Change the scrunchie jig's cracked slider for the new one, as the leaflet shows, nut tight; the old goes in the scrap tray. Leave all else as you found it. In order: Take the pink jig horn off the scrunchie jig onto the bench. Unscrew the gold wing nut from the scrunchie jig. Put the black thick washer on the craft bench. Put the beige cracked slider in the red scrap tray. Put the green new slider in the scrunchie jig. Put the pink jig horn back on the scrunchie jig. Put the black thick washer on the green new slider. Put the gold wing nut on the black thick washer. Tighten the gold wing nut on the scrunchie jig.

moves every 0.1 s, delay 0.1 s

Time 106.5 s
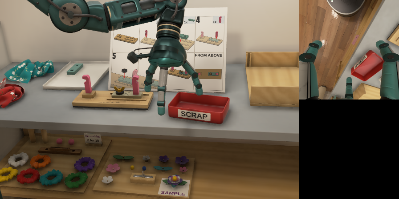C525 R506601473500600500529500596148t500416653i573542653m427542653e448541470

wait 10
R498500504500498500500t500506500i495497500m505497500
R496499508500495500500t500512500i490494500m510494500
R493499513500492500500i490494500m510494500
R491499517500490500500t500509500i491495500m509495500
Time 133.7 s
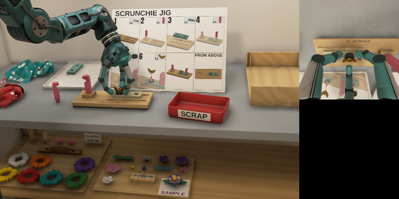C525 R467619530500600500425500566039t500473652i524514652m475515652e417552488

Rt500505500m503498500
Rt500505500i496498500
Rt500505500i496498500m503498500
Rt500505500m503498500
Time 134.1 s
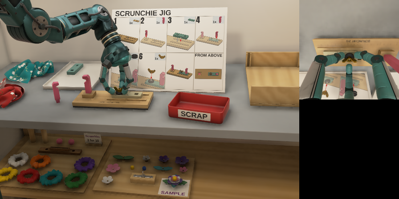C525 R467619530500600500425500566030t500479652i521512652m478513652e417552488

Rt500505500i496498500m503498500
Rt500505500i496498500m503498500
Rt500505500i496498500m503498500
Rt500499500i496498501m503498501
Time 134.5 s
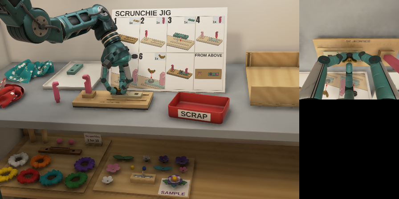C525 R467619530500600500425500566021t500483653i517510652m481511652e417552488

Ri501500500m503498500
Rt500499499m504498500
Rt500503499i497498499m502499499
Rt500507498i492496497m505497497
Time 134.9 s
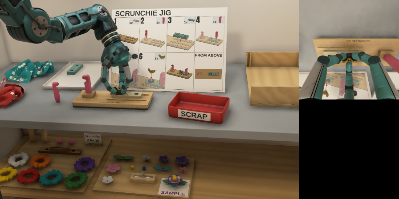C525 R467619530500600500425500566020t500482653i516509652m484509653e417552488

Rm505497497
Rt500506497i492495496m506496497
Rt500505498i493496497
Rt500506497i492495496m507496497
Rt500506497i491495495m508495496
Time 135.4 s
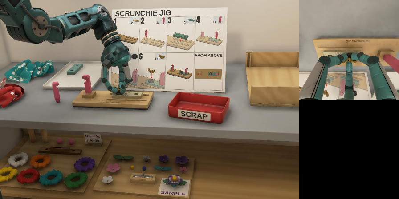C525 R467619530500600500425500567014t500486652i513508652m485509651e417552488

R499500501t500507497i490494495m509495496
R499499501
hold
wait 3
Rt500505498i492495496m508495496
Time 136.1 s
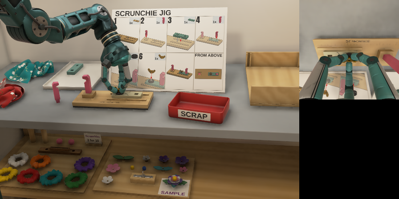C525 R467619530500600500425500567013t500487652i512507652m485509652e417552488

R500500501
Rt500504498m507496496
Ri493496496
R500500500
hold
hold
hold
Rm507496497
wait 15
R500500500500498500500
R500500500500493500500
R500500500500487500500
R500500501500485500500
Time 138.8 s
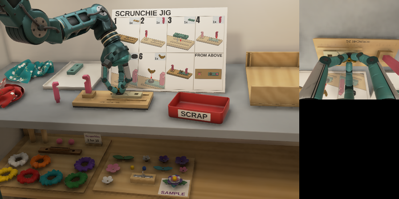C525 R467619530500600500422500563013t500487651i512507652m485509652e416552487

R500500501500485500500
R500500501500484499500
R500500501500484499500
R500500500500485500500
